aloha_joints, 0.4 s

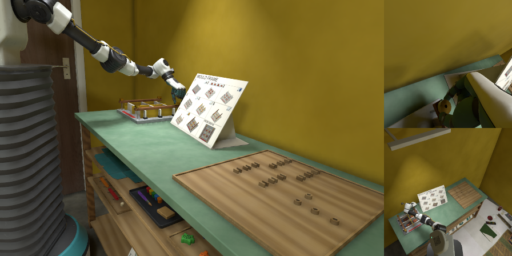R joints 36 41 39 -5 -80 88, 390 -713 874, -1 0 -100, -40 -92 0, 11, tips 13 28 124, 17 64 125, 7 44 63, -10 43 56, -22 42 51. Torso joints 395. Base. Camera -1048 -721 1126, 96 -5 -27, -4 -100 5
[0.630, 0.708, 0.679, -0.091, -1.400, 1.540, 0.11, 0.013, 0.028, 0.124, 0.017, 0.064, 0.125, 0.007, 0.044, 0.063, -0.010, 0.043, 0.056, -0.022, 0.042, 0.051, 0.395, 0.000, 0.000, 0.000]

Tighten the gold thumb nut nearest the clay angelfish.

[0.510, 0.743, 0.832, -0.007, -1.379, 1.457, 0.17, 0.012, 0.024, 0.124, 0.017, 0.068, 0.126, 0.007, 0.044, 0.063, -0.010, 0.042, 0.056, -0.021, 0.042, 0.050, 0.395, 0.000, 0.000, 0.000]
